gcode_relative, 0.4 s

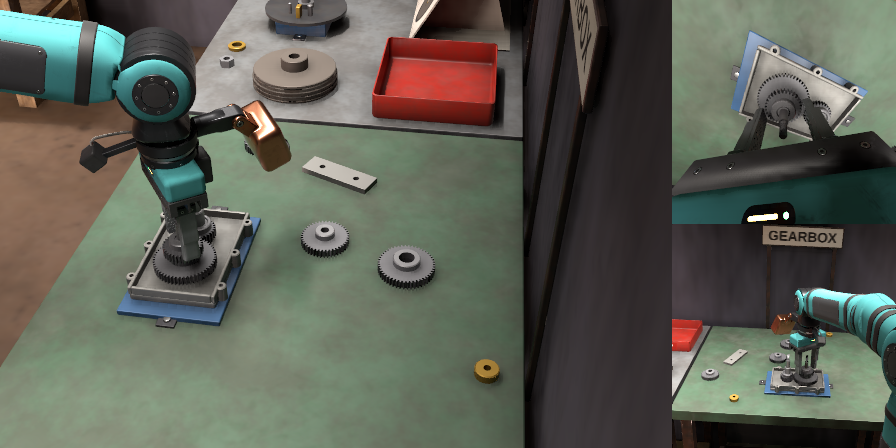R 569 -175 910, 0 0 -100, 0 100 0, 52. Camera 378 -986 1563, 35 70 -62, 89 -46 -1

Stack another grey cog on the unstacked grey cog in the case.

G91 G1 X0.3 Y-0.6 Z38.7
